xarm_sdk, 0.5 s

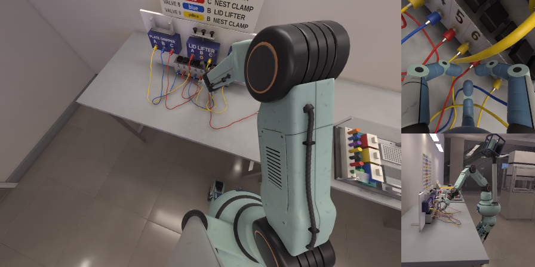R 570 349 59, 62 19 -76, 31 -95 2, 24, tips 0 -20 132, 17 10 133, -18 10 132. Base. Head 18 68. Camera 26 228 661, 35 12 -93, 31 -95 0
arm.set_servo_cartesian([570.0, 348.8, 58.9, 178.9, -40.5, 18.6])
arm.set_gripper_position(146)
arm.move_thumb(0.0, -20.1, 132.3)
arm.move_index(17.4, 10.4, 132.9)
arm.move_middle(-17.6, 10.2, 132.2)
base.move(0.0, 0.0, 0.0)
head.move(18.2, 68.1)

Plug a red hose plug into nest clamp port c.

arm.set_servo_cartesian([553.8, 349.4, 67.7, 178.9, -40.4, 18.5])
arm.set_gripper_position(148)
arm.move_index(17.6, 10.6, 133.0)
arm.move_middle(-16.9, 10.3, 132.9)
base.move(-0.1, 0.0, 0.0)
head.move(18.1, 68.1)
